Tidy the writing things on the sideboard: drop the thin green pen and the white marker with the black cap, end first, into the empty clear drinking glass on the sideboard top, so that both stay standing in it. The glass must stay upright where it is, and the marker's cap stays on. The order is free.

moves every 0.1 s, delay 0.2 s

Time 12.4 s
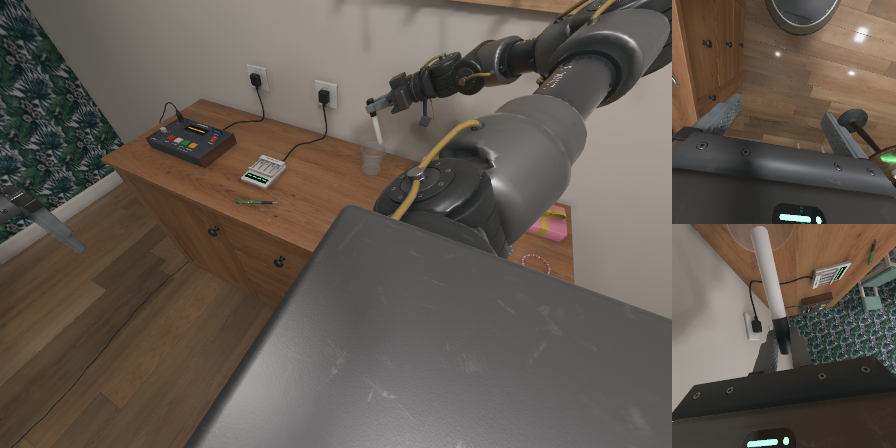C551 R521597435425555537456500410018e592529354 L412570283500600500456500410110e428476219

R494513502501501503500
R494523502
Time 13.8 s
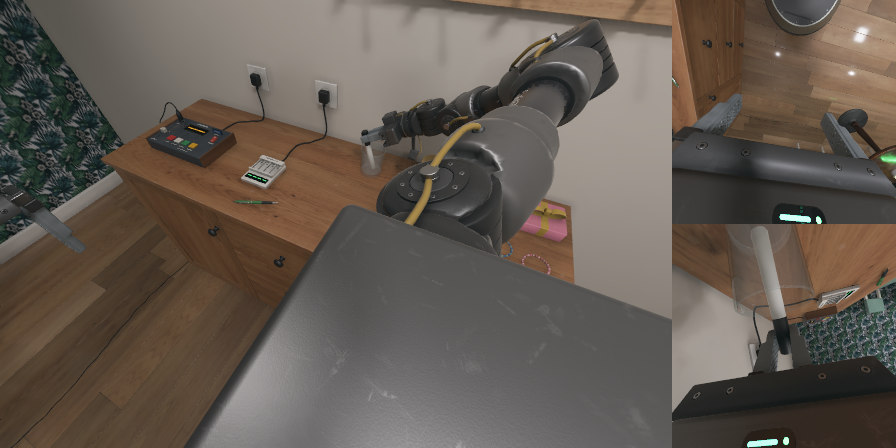C551 R520622436424552538455499411018e587543362 L412570283500600500456500410110e429476220

hold
hold
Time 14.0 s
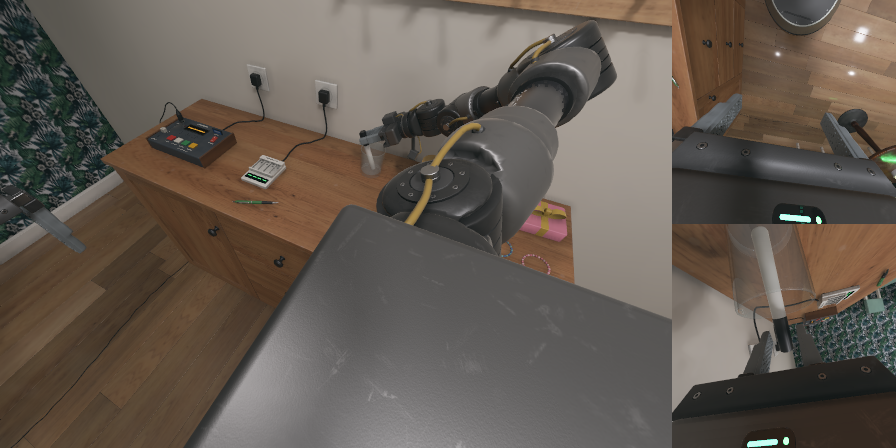C551 R520622436424552538455499411034e586544362 L412570283500600500456500410110e429476220

hold
hold
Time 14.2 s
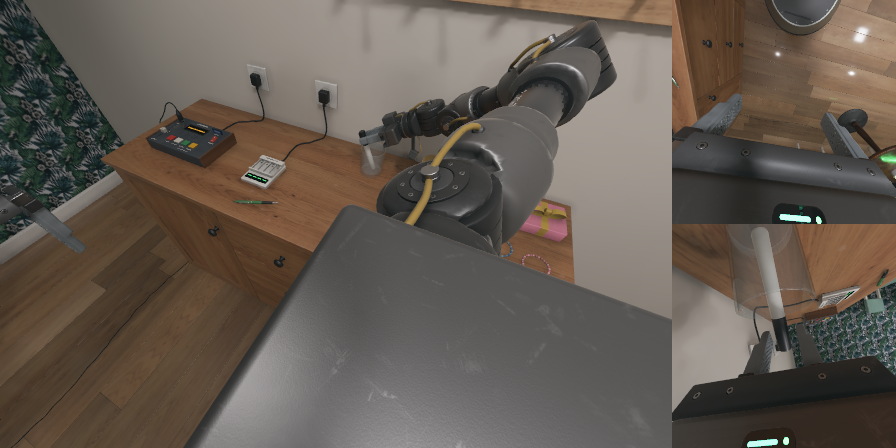C551 R520622436424552538455499411034e586544362 L412570283500600500456500410110e429476220

R506492496
R513482493
R522470489
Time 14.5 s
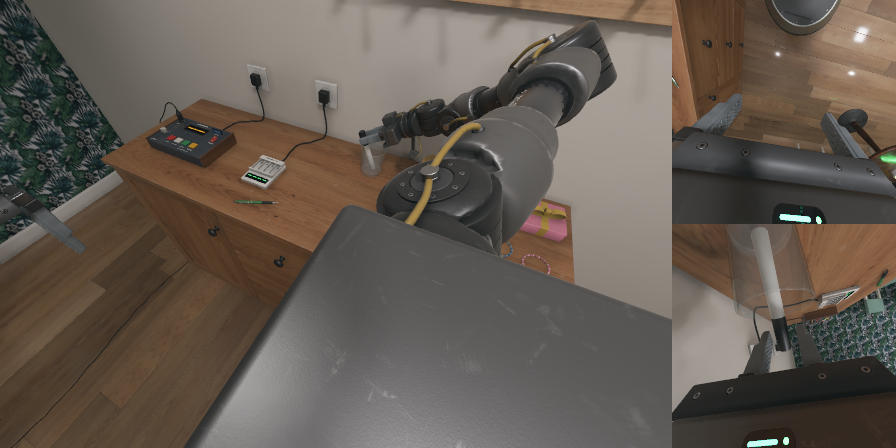C551 R520622436424552538455499411034e586544362 L412570283500600500456500410110e429476220

R524465487
R518474490
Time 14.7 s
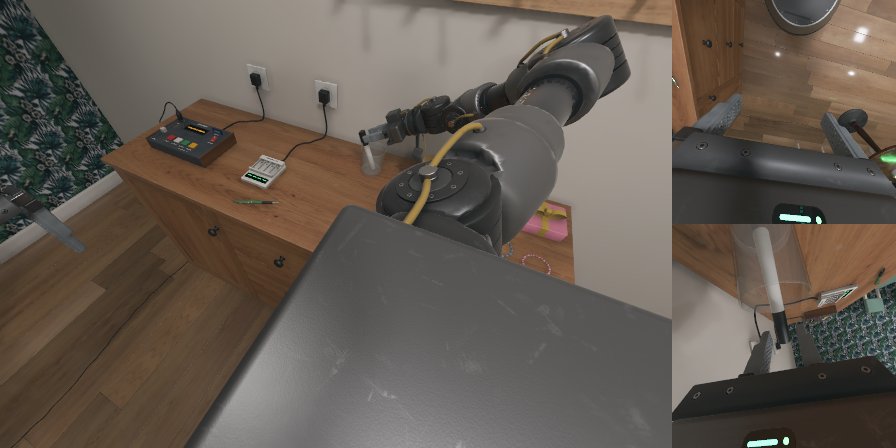C551 R522620435424553538455499411034e589542360 L412570283500600500456500410110e429476219

R507488496
hold
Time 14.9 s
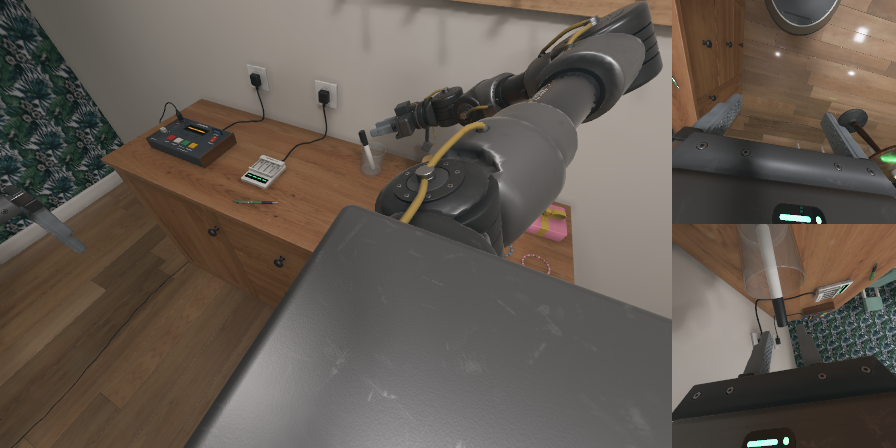C551 R528612432424552538455499411034e592537355 L412570283500600500456500410110e428476220

hold
hold
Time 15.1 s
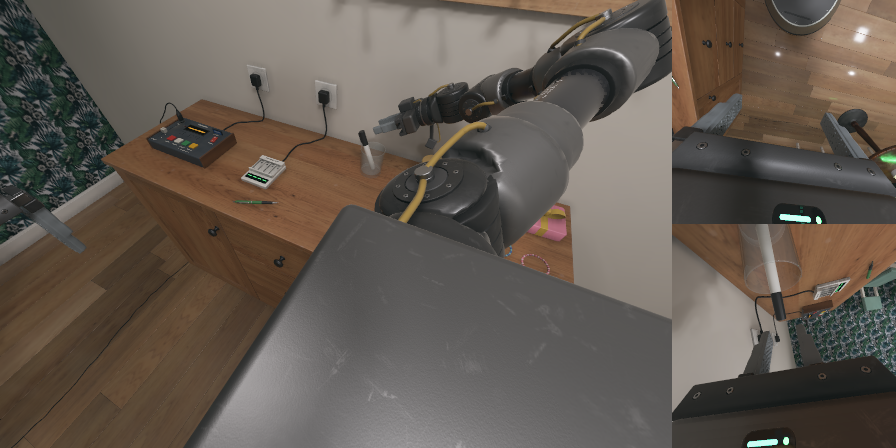C551 R528610432424552538455499411034e593535354 L412569283500600500456500410110e428476220

R489500494500498498506
R476501488500497495500
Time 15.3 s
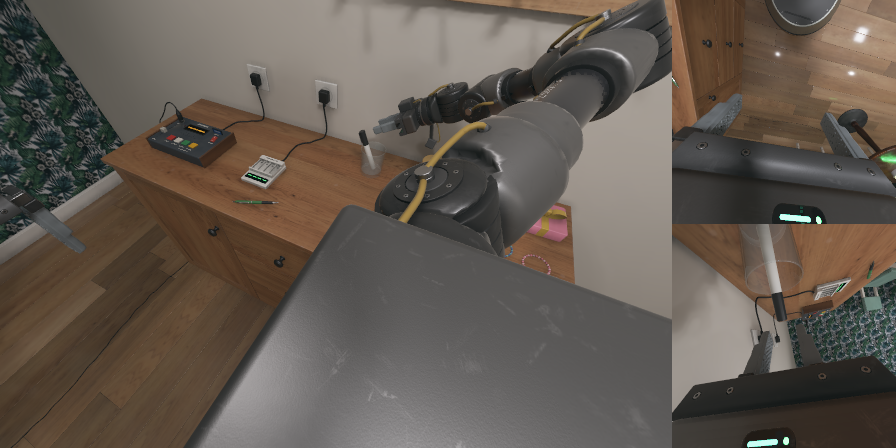C551 R528610432424553538455499411034e594535353 L412570283500600500456500410110e429476219

R461503482499495493500
R453506479498494492500
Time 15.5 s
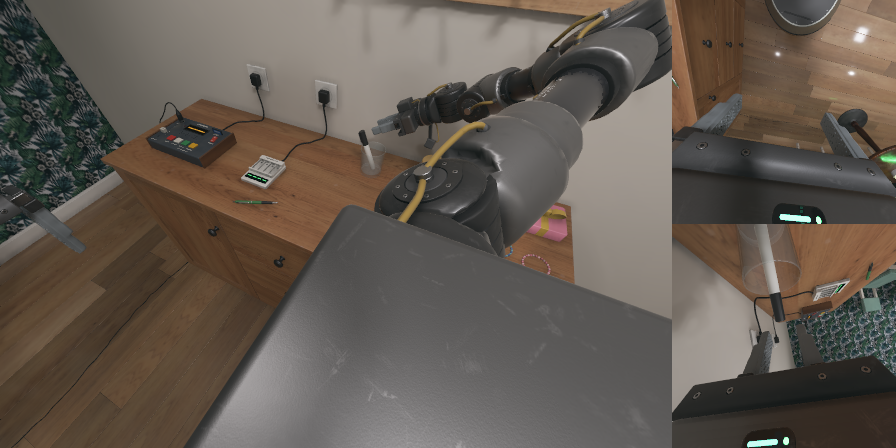C551 R526610431424554537456500410040e593535354 L412569283500600500456500410110e428476220

R448508477497493491500
R448509477497494491500
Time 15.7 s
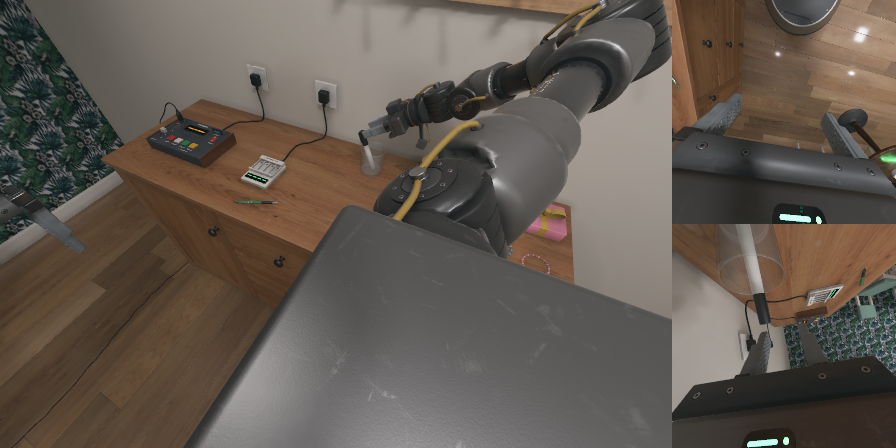C551 R518611427426557534459501409040e591532355 L412570283500600500456500410110e429476220

R450510477498494491500
R449512476498494491500
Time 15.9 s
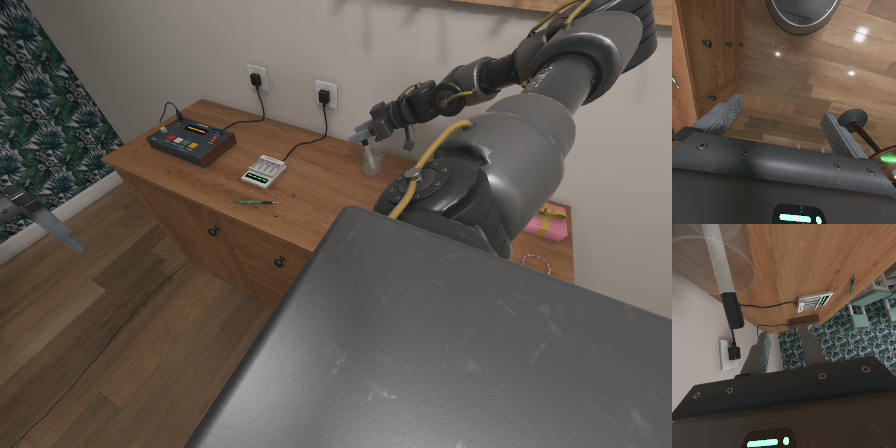C551 R508613423428563530463502407040e588531358 L412570283500600500456500410110e429476220

R450513477498493491500
R450515477498493491500
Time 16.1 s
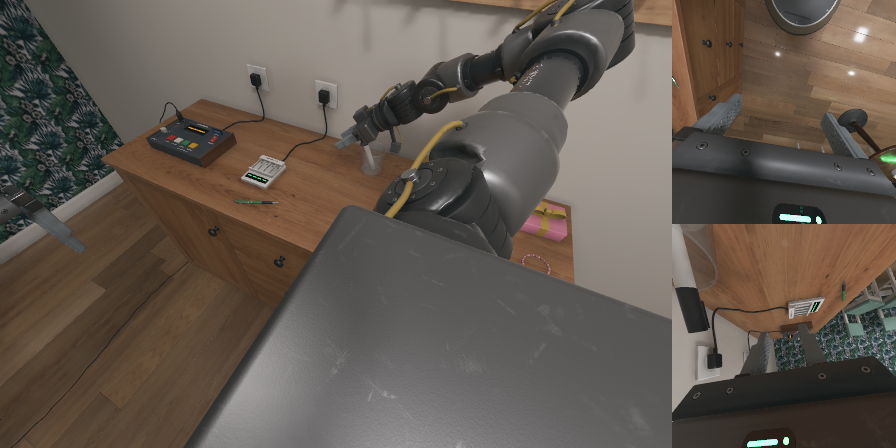C551 R499615419430567526467503406040e584531361 L412570283500600500456500410110e429476220

R451516478498494491500
R451517478498494491500
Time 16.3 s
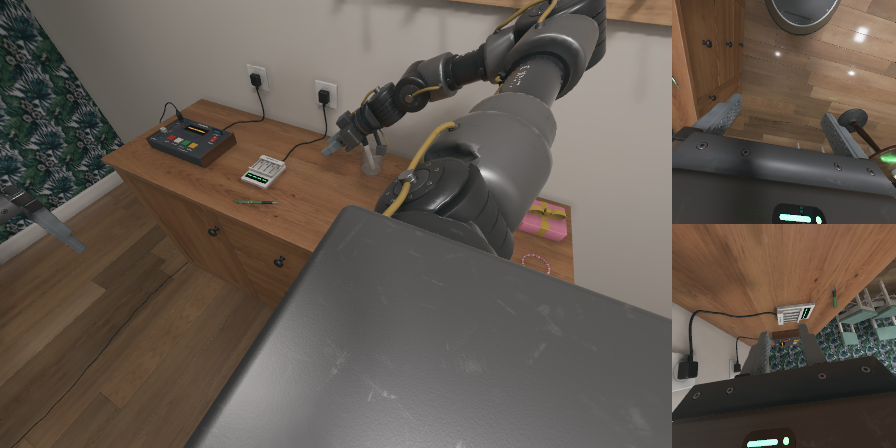C551 R489618414433571522472503404040e580533366 L412570283500600500456500410110e429476220

R452518478498494491500
R452520478497493491500
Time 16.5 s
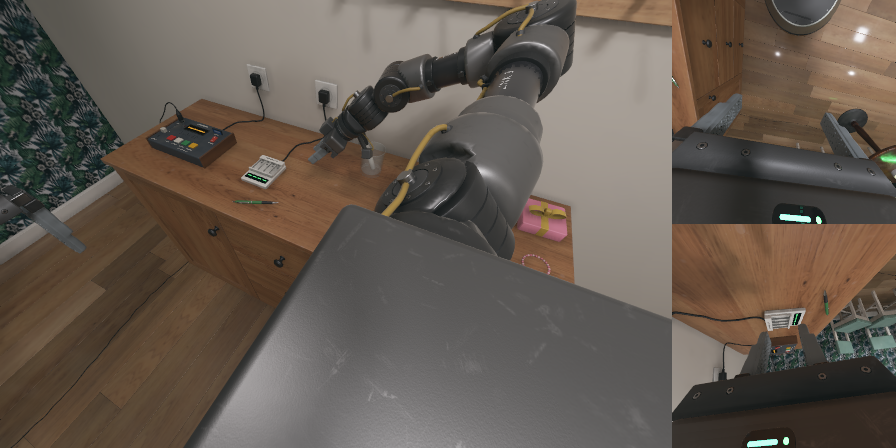C551 R480621410437575518476503403040e575538370 L412570283500600500456500410110e429476220

R453523479497493490500
R454525479497492490500
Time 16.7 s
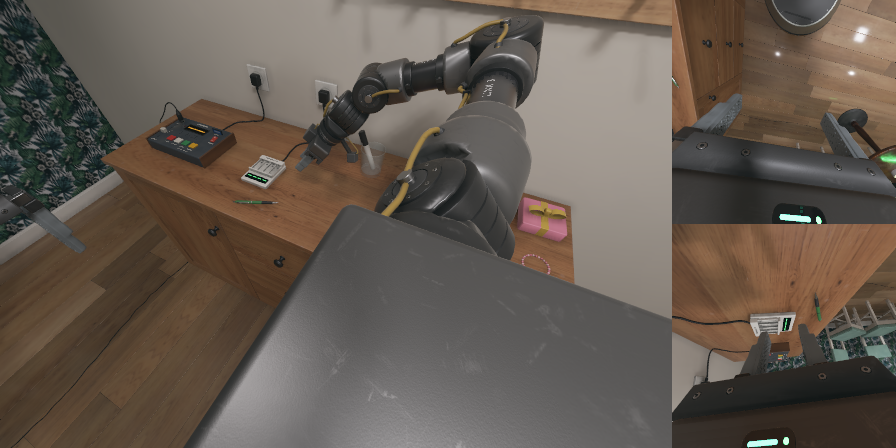C551 R471625405441579515480504402040e568544375 L412570283500600500456500410110e429476220

R456528479498492488500
R459530480498492488500
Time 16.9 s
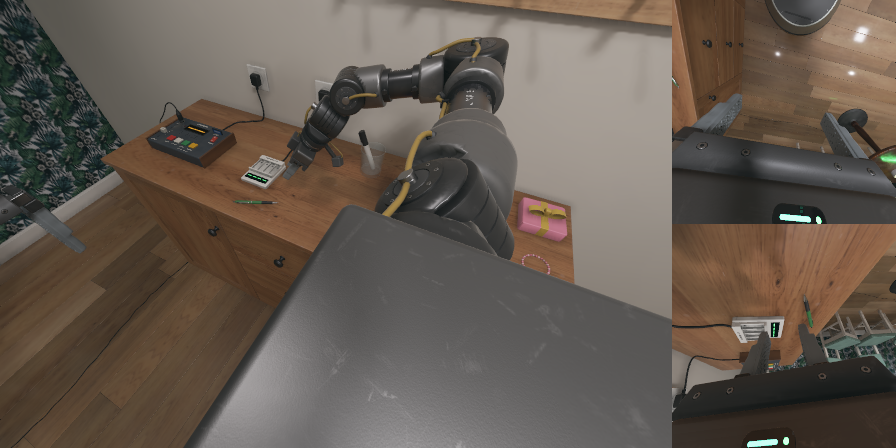C551 R462629402446583510485502401040e560552379 L412570283500600500456500410110e429476220

R467529483498493489500e448528507
R477525488498495492500e462518503
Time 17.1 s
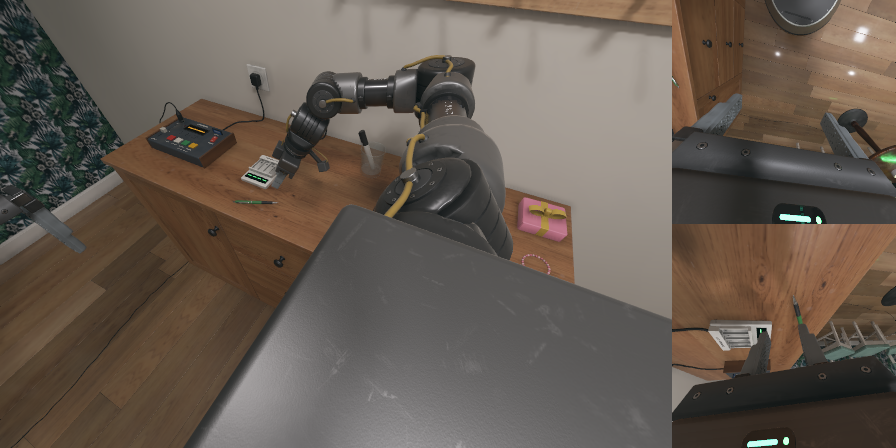C551 R453635397452587506491502400040e549560382 L412570283500600500456500410110e429476220

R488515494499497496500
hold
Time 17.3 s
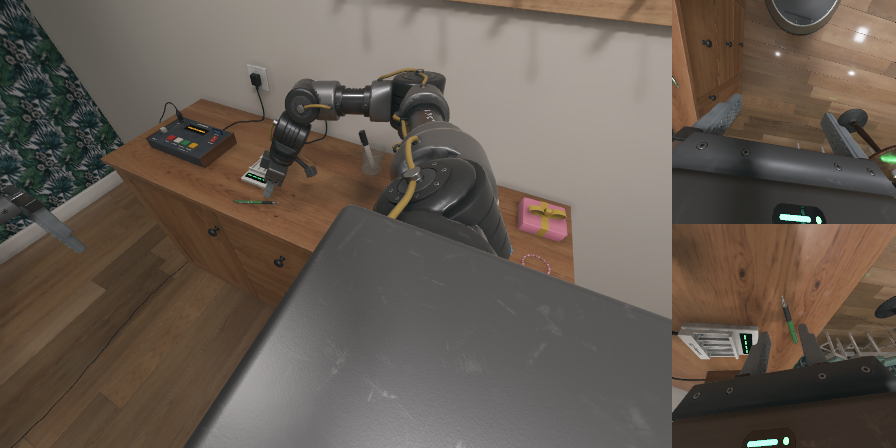C551 R448640394457590502496501400040e539567383 L412570283500600500456500410110e429476219

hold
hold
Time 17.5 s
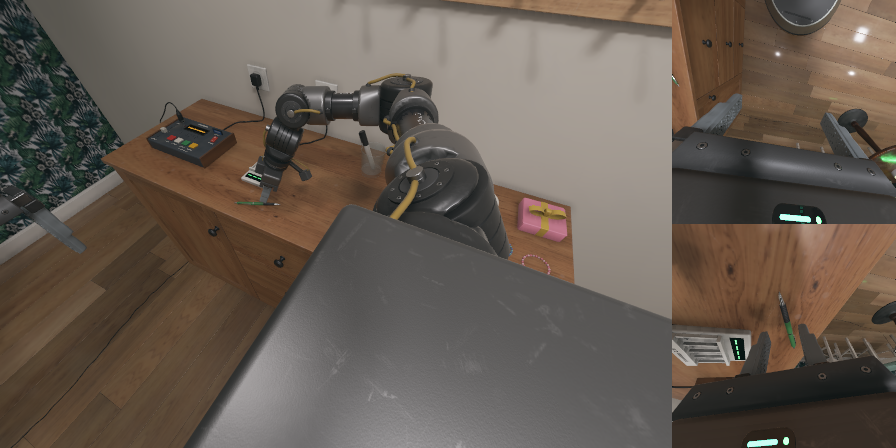C551 R445643393459591501497500400040e533569383 L412570283500600500456500410110e429476220

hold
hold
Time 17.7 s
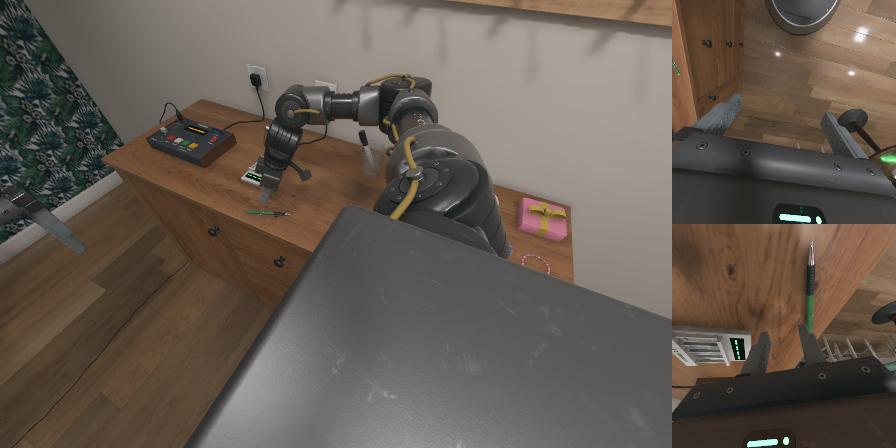C551 R445643393459591501497500400040e533569383 L412570283500600500456500410110e428476220

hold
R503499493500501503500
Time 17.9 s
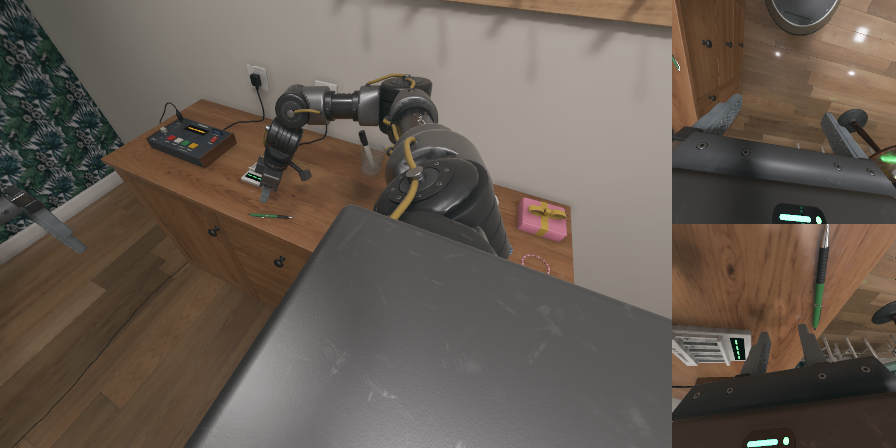C551 R445643393459591501497500400040e533569383 L412570283500600500456500410110e429476220

R505497485501502506500
R508496476501502509500
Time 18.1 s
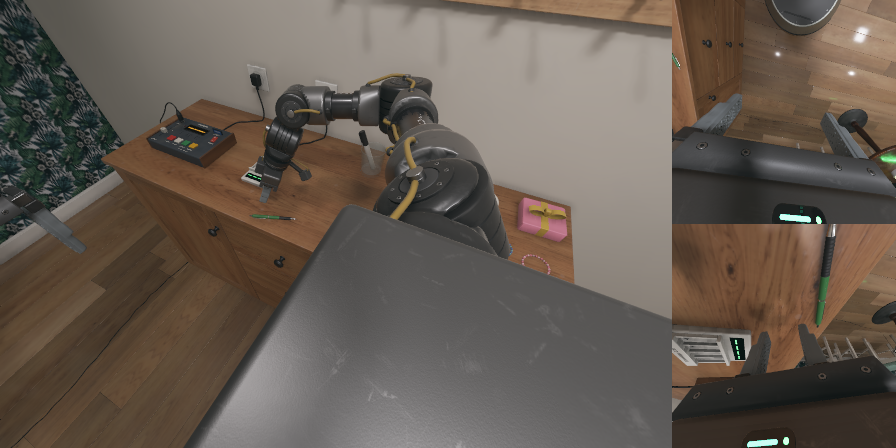C551 R445643393459591501497500400040e533569383 L412570283500600500456500410110e429476220

R508495472500502510500
R507498476500502510500
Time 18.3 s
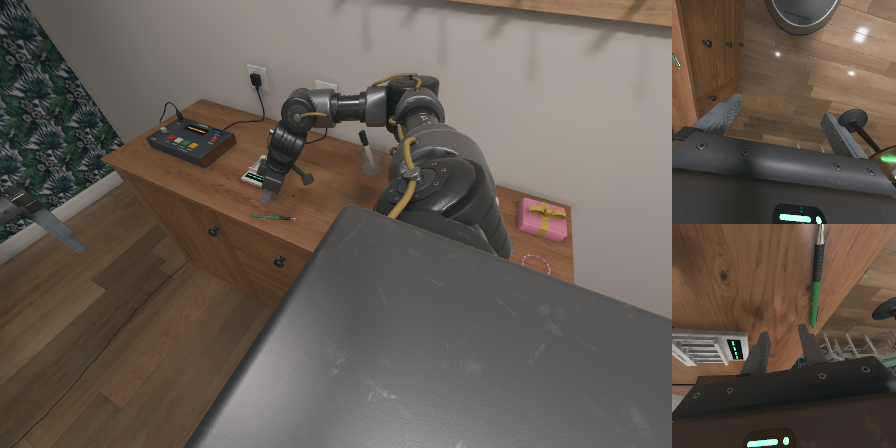C551 R446642390455589503496501400040e537568383 L412570283500600500456500410110e429476220

R504501484500502508500
R502503492
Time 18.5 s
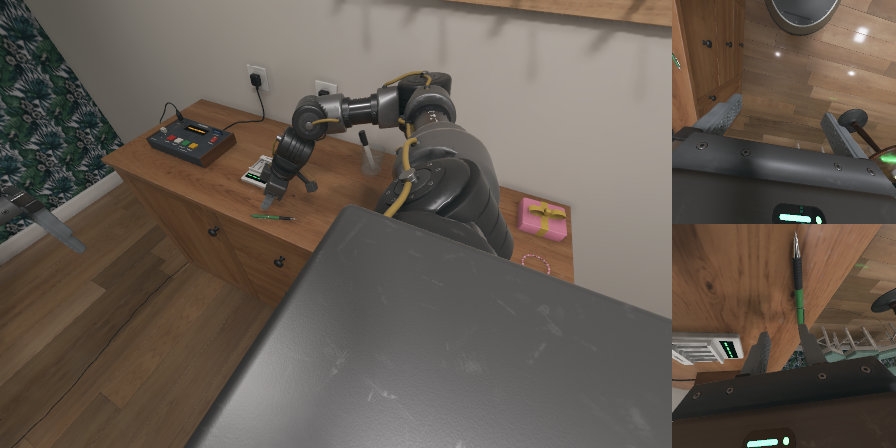C551 R448642386451587503495501400040e542567382 L412570283500600500456500410110e428476220

hold
hold
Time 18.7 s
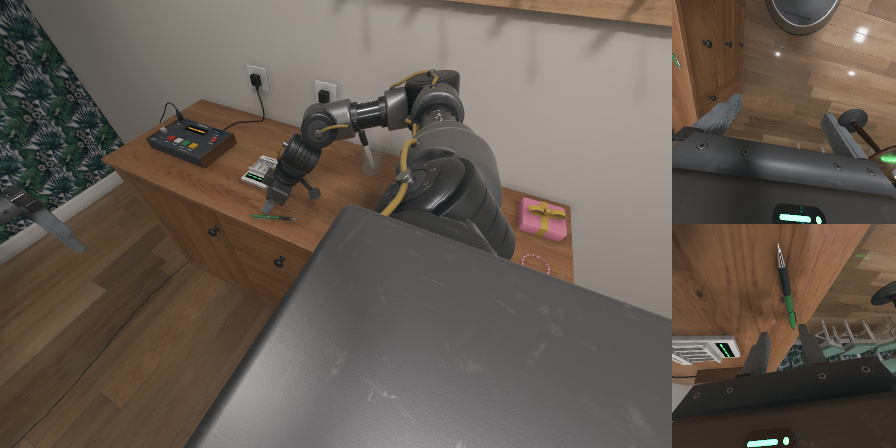C551 R449642382445583504493501400040e546566382 L412570283500600500456500410110e428476220

hold
hold
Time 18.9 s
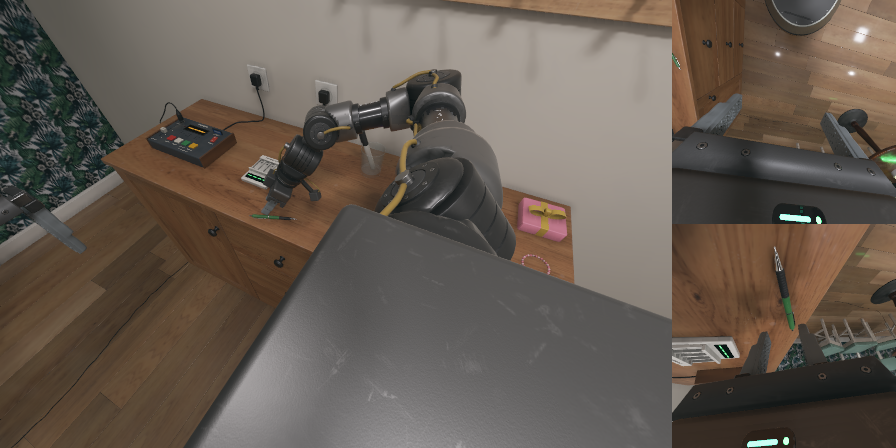C551 R449642382445583504493500400040e547566382 L412570283500600500456500410110e428476220

R510502496500500501500
R521505493500501501500
R528509490
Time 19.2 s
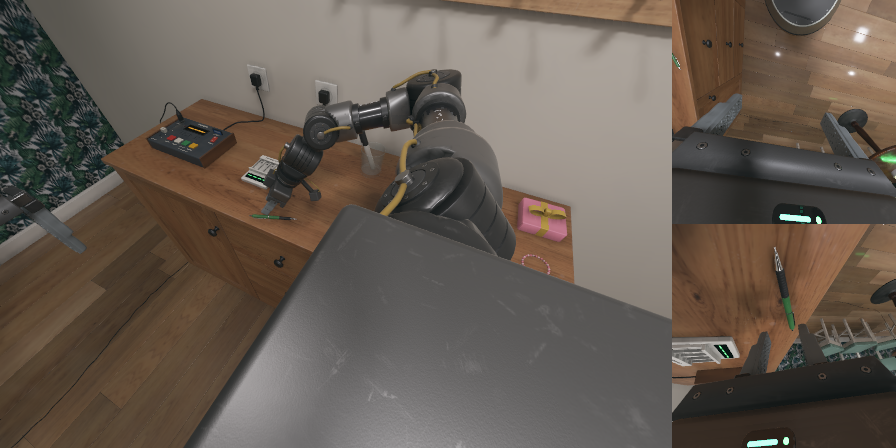C551 R449642382445583504493500400040e547566382 L412570283500600500456500410110e429476220

R527512491
R520514493
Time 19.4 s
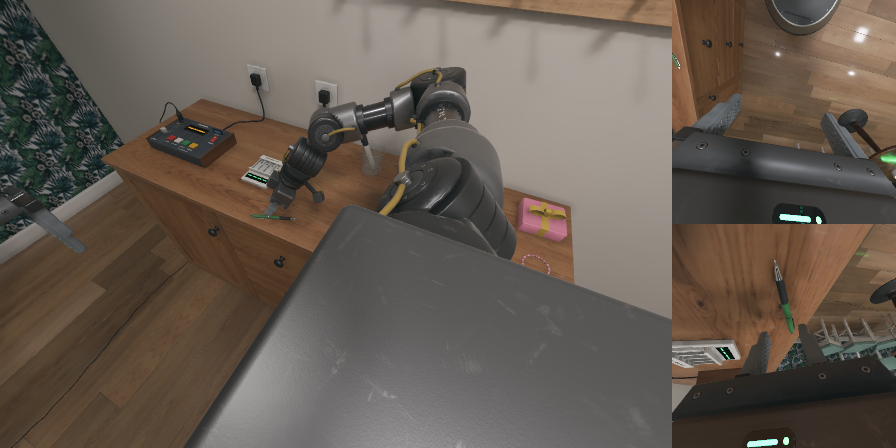C551 R453643381444583504492500400040e550564381 L412570283500600500456500410110e429476220

R513515496
R505512498
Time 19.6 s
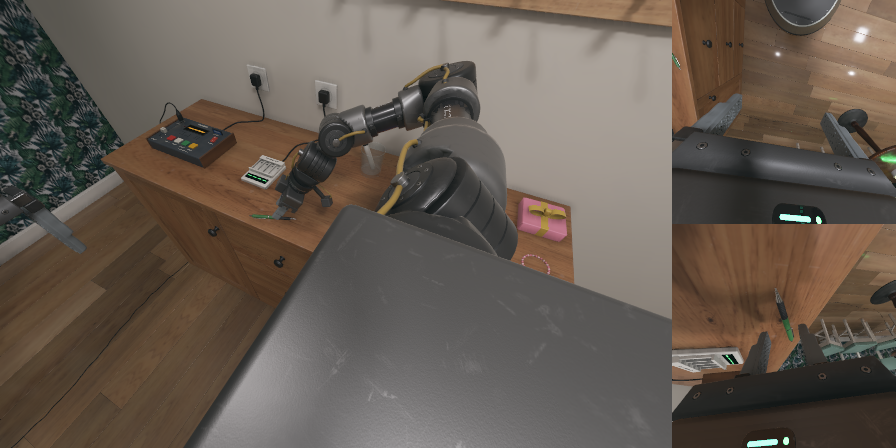C551 R457645379444583505492500400040e553562380 L412570283500600500456500410110e428476220

R502510499
hold
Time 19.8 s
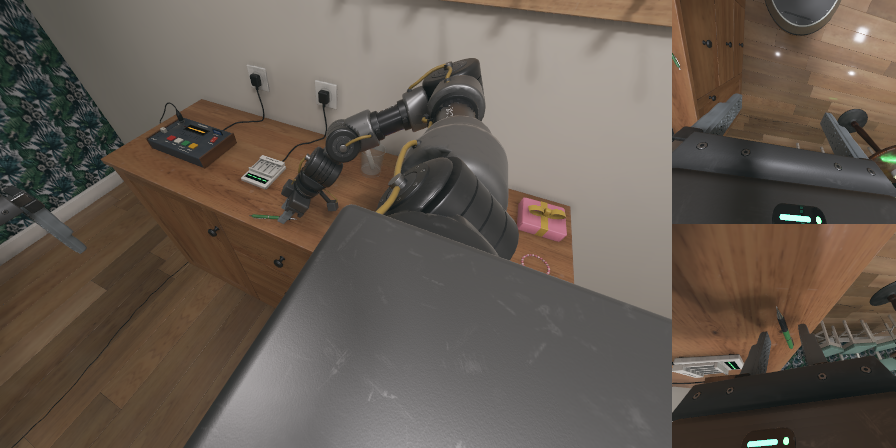C551 R460648378444583505492500400040e555561380 L412570283500600500456500410110e428476220

hold
R500500500500501500460
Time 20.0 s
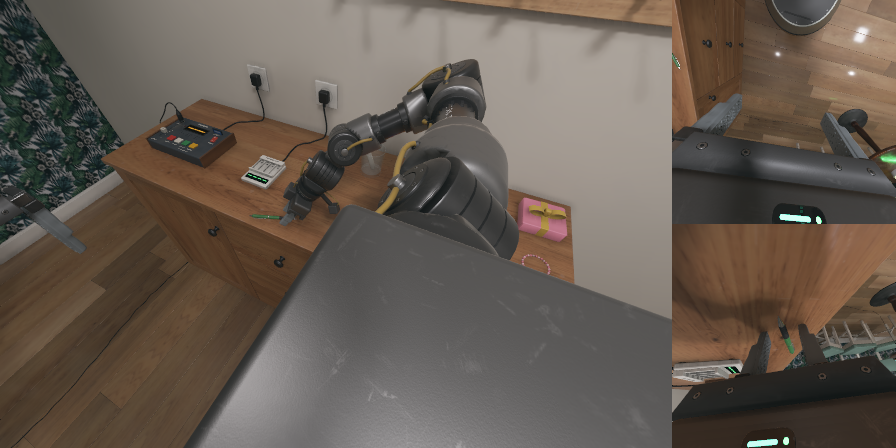C551 R461650378444583505492500400040e555562380 L412570283500600500456500410110e429476220

hold
hold
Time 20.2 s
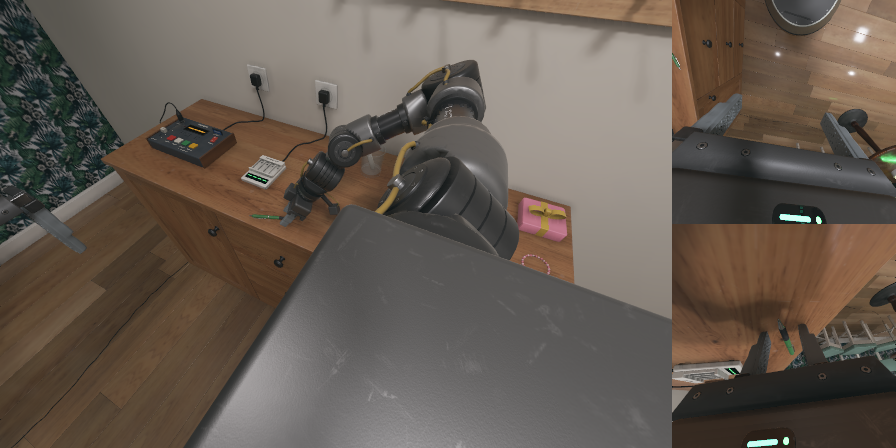C551 R461651378444583505492500400040e555562380 L412570283500600500456500410110e428476220

hold
hold
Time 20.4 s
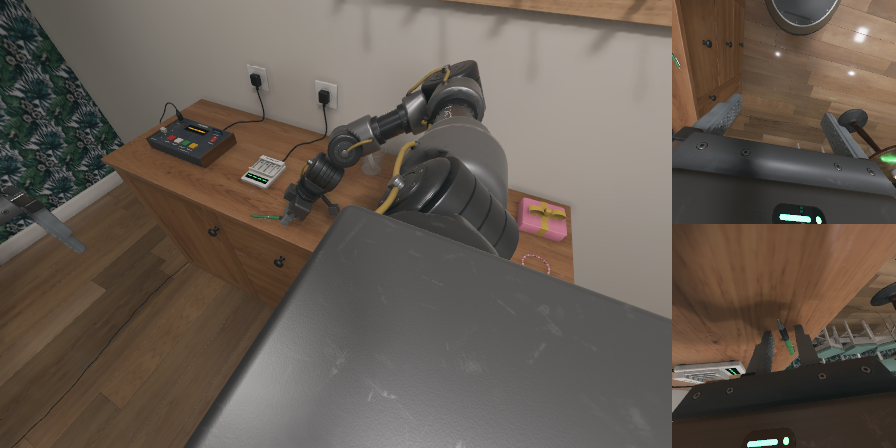C551 R461651378444583505491500400030e555562380 L412570283500600500456500410110e429476220

hold
hold
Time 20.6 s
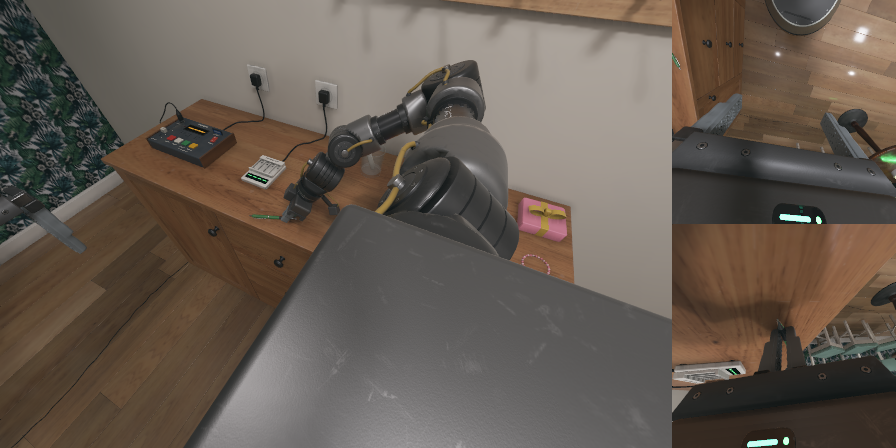C551 R461651378444583505491500400008e555562380 L412570283500600500456500410110e429476220

hold
R500486500
R501472501501499500500
R503462503504495498500
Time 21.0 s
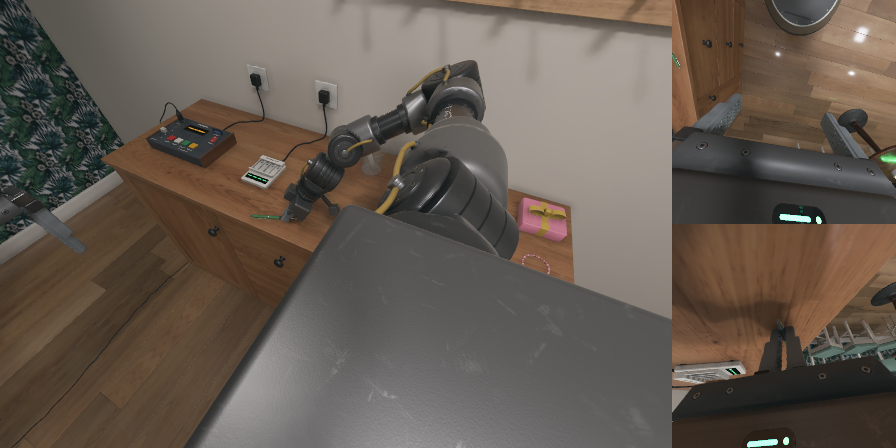C551 R461651378444583505491500400008e555562380 L412570283500600500456500410110e429476220

R506462503508491495500
R508464505511487493500
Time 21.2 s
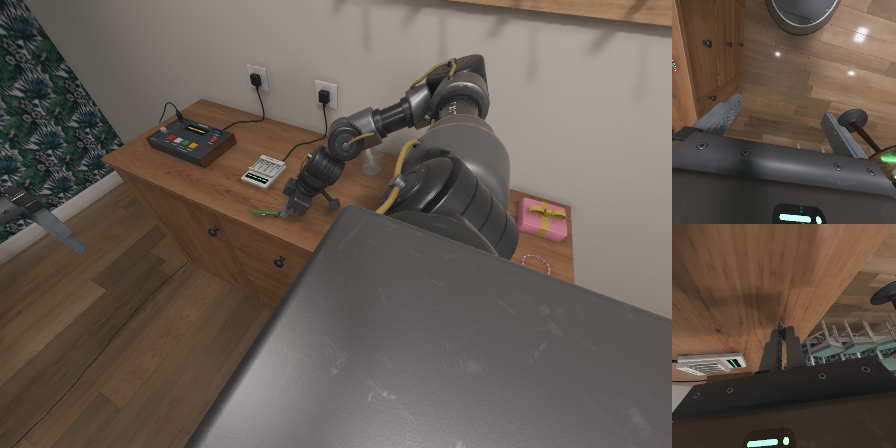C551 R461644378444583505492501400008e556560379 L412570283500600500456500410110e429476219

R509468507513486492500
R510471508513485491500
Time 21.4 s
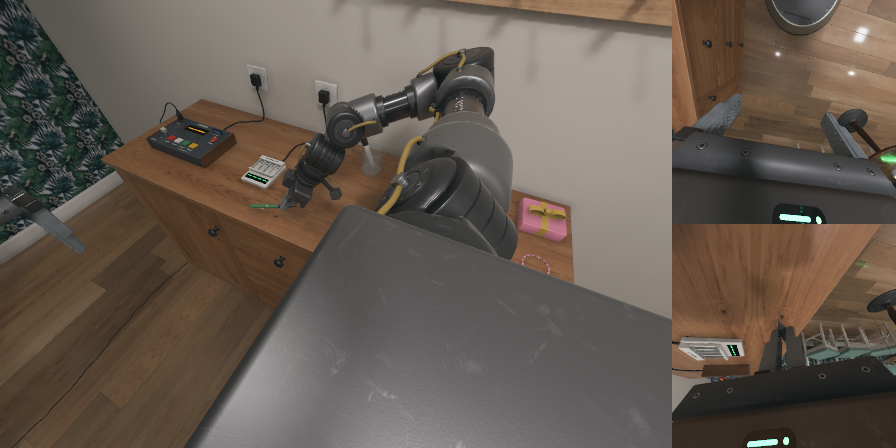C551 R463637379447584507499507400008e557556380 L412570283500600500456500410110e428476220

R512472509514485491500
R514473510514485491500
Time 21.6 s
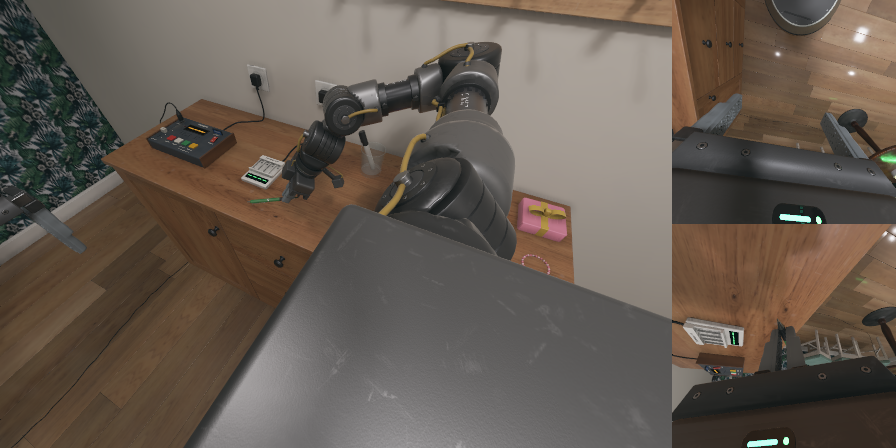C551 R464631380450586509509515402008e558554379 L412570283500600500456500410110e429476220

R515474511514485492500
R515476511513485492500
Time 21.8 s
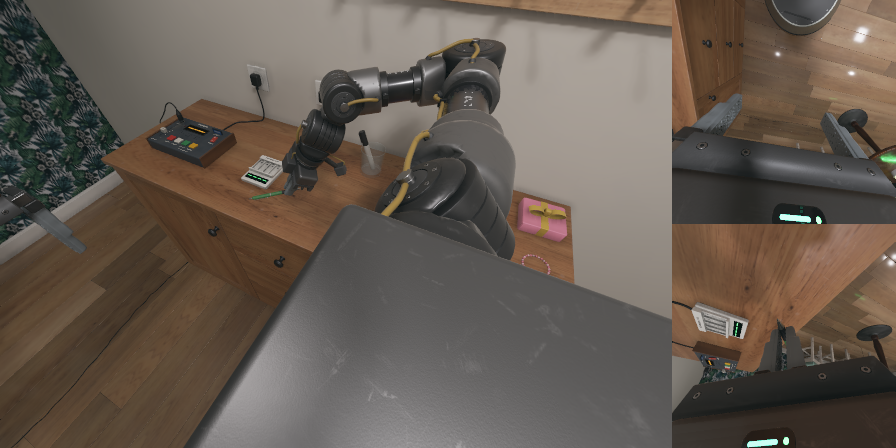C551 R467626382454588512520523405008e558553379 L412570283500600500456500410110e429476220

R516477512513485492500
R517479513513486491500
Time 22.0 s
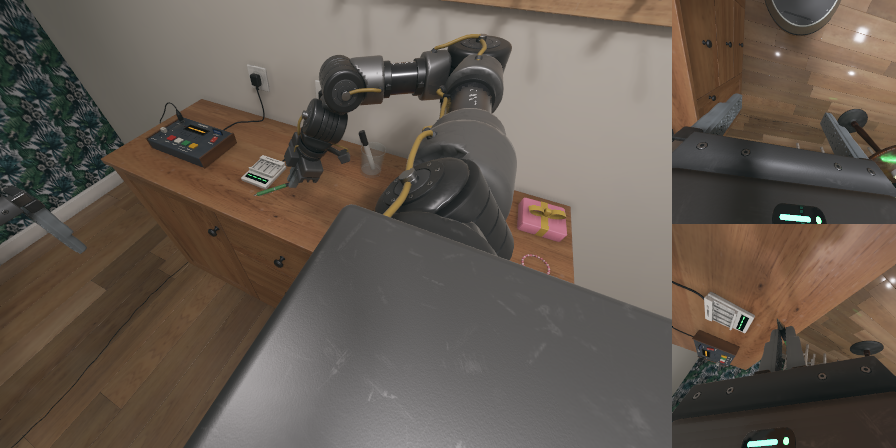C551 R470621384457589516531531410008e559551379 L412570283500600500456500410110e429476220

R518479514514486491500
R518480515514485492500
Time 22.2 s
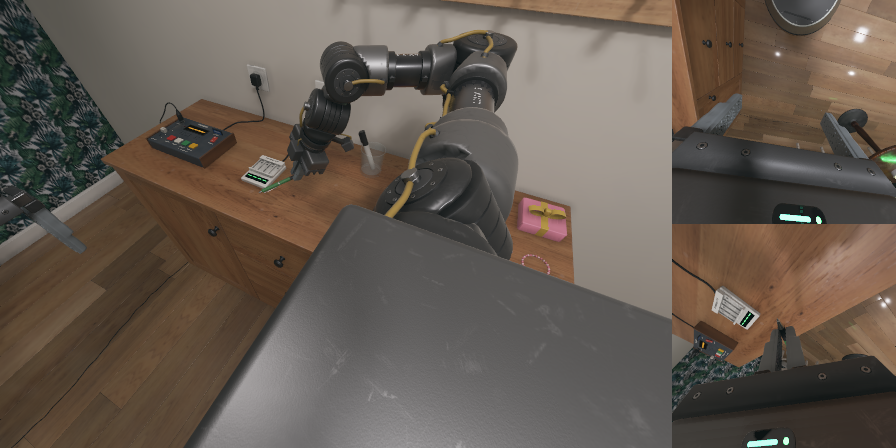C551 R472618386459590518539535415008e560550379 L412570283500600500456500410110e429476220

R520481515514485492500
R520482515513485492500
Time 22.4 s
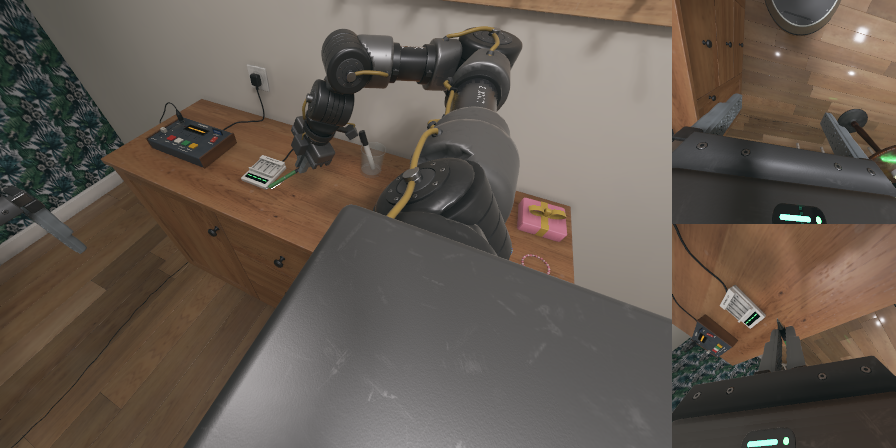C551 R476612389463590524551541424008e561548378 L412570283500600500456500410110e429476220

R521483516513486492500
R521484517513486492500e515491492
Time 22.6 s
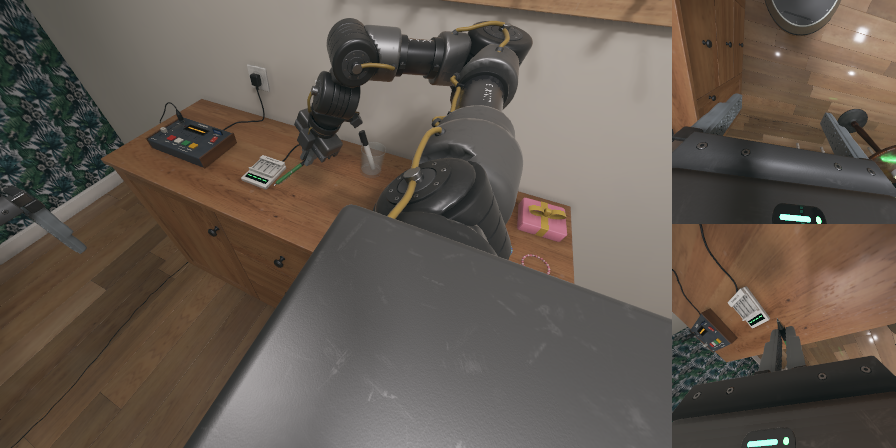C551 R480609392465589529560545434008e563546377 L412570283500600500456500410110e429476220

R522485517514486492500e516489490
R523486517514485492500e518484487
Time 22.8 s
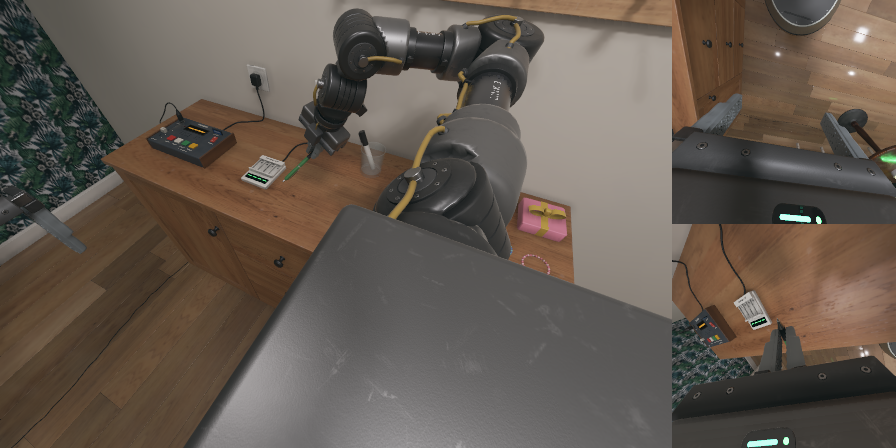C551 R484606395467589533569546444008e566544376 L412570283500600500456500410110e429476220

R523487517514485492500e522479484
R523487518513485492500e521479483
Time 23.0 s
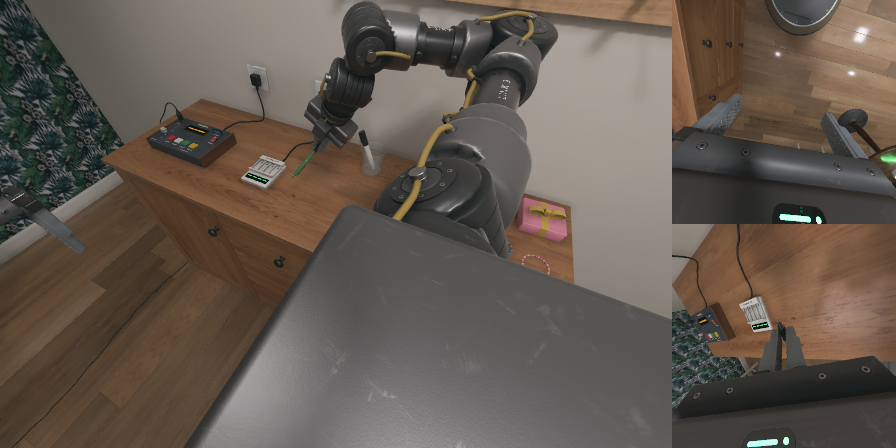C551 R488603399468587538576547455008e569542374 L412570283500600500456500410110e429476220

R523488518513485492500
R523489518514485492500
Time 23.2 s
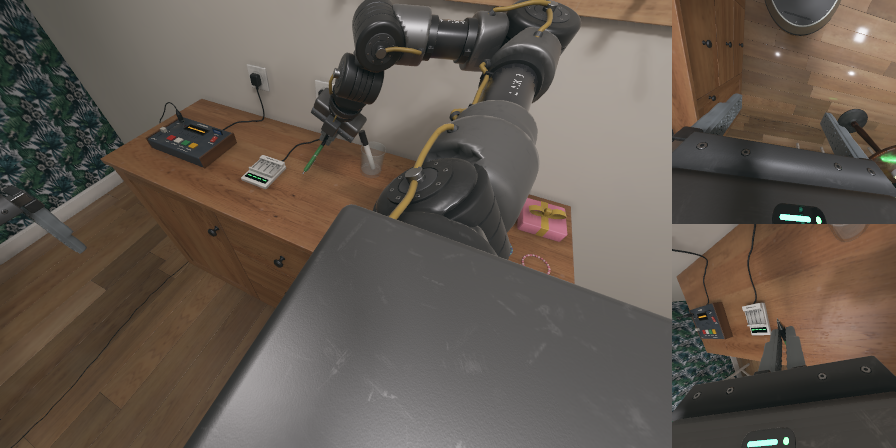C551 R493600402469585543583546468008e573538371 L412570283500600500456500410110e429476220

R523490518514486492500
R523490518514486492500
